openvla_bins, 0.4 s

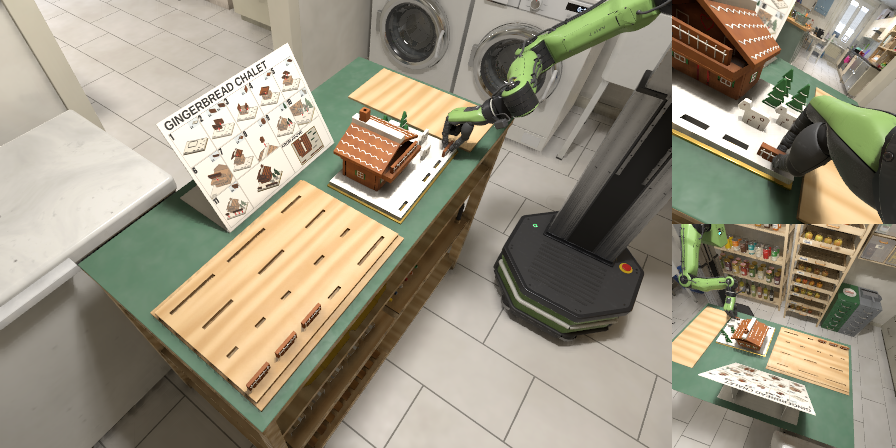R 317 -221 1186, -18 66 73, -80 -53 27, 0, tips 16 36 125, 17 54 126, 6 45 63, -10 43 56. Base. Camera 836, -1 -62 -78

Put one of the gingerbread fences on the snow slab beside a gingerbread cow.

128 128 128 128 128 128 12 127 116 130 127 140 131 128 128 128 128 128 128 128 128 128
